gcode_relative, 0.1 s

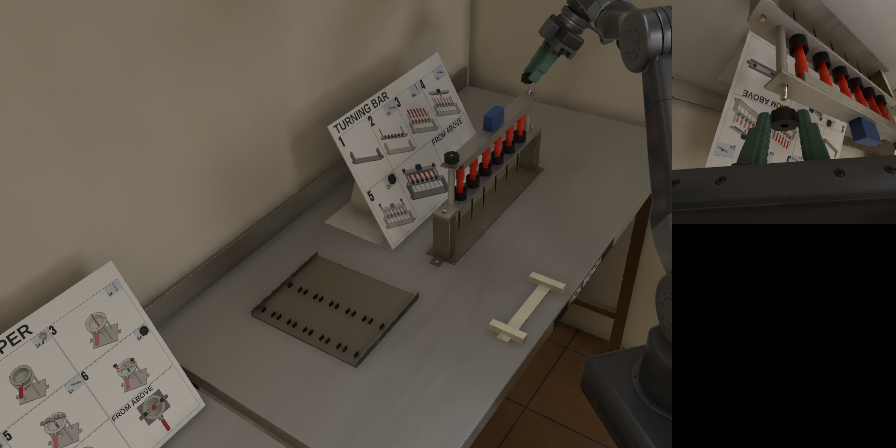R 731 -3 263, 7 57 -82, -99 12 0, 27. Base. Camera -615 655 962, 80 -11 -59, -20 -98 -9

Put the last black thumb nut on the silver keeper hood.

G91 G1 X-1.3 Y-2.6 Z-1.0 A0.0 B0.0 C0.0 S16.8
